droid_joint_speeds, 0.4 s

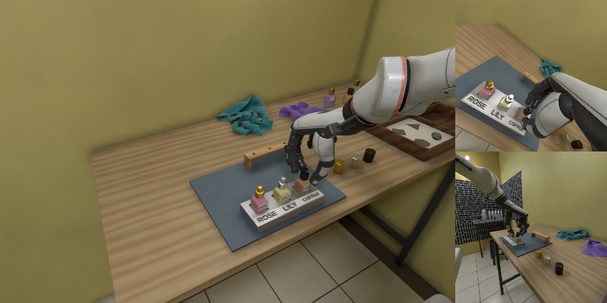R joints 10 -17 139 14 27 -36, 491 -26 93, 0 0 -100, 100 4 0, 34, tips 21 39 177, 33 94 178, 9 95 178, -14 57 94, -30 55 85. Torso joints 417. Camera 112 348 513, 75 -33 -58, -42 -91 -3

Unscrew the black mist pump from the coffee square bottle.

[0.00, 0.01, 0.01, 0.02, -0.02, 0.00, 0.75, 0.000, 0.000, 0.000, 0.000, -0.002, 0.000, 0.000, 0.000, 0.000, 0.000, 0.000, 0.000, 0.000, 0.000, 0.000, 0.000]
